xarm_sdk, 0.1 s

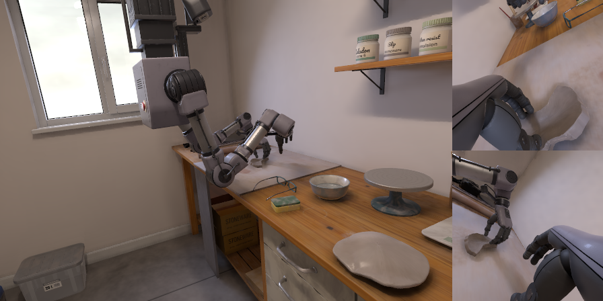R 495 -122 161, 26 36 -90, 52 73 44, 55, tips 15 12 124, 24 82 125, 5 82 125, -14 82 122, -35 82 109. L 544 140 50, 1 -2 -100, -45 89 -2, 34, tips 15 -23 124, 23 -71 126, 5 -72 125, -13 -72 122, -33 -72 110. Base. Camera -253 -1138 468, 40 88 -24, 90 -43 -9
right.set_servo_cartesian([495.3, -122.3, 161.4, 154.0, -0.1, 144.3])
right.set_gripper_position(486)
right.move_thumb(14.9, 11.8, 124.1)
right.move_index(23.7, 81.8, 125.1)
right.move_middle(5.0, 81.7, 125.1)
right.move_ring(-13.9, 82.1, 121.7)
right.move_little(-35.4, 82.2, 109.4)
left.set_servo_cartesian([544.2, 140.1, 49.7, -178.9, 0.0, -153.0])
left.set_gripper_position(299)
left.move_thumb(15.1, -22.7, 124.1)
left.move_index(22.7, -71.4, 125.7)
left.move_middle(5.0, -71.6, 125.2)
left.move_ring(-13.0, -71.6, 121.6)
left.move_little(-33.2, -71.7, 109.7)
base.move(0.0, 0.0, 0.0)

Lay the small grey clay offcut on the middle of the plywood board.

right.set_servo_cartesian([495.1, -122.5, 161.2, 154.0, -0.1, 144.3])
right.move_thumb(14.8, 12.0, 124.2)
right.move_index(23.6, 81.8, 125.1)
right.move_middle(5.0, 82.3, 125.1)
right.move_ring(-14.2, 82.3, 121.7)
right.move_little(-35.2, 82.4, 109.3)
left.set_servo_cartesian([544.2, 140.2, 40.7, -178.9, 0.1, -153.0])
left.move_thumb(14.5, -22.6, 124.6)
left.move_index(22.4, -71.2, 125.8)
left.move_ring(-13.2, -72.0, 121.6)
left.move_little(-33.0, -72.0, 109.7)
base.move(0.1, -0.1, 0.0)
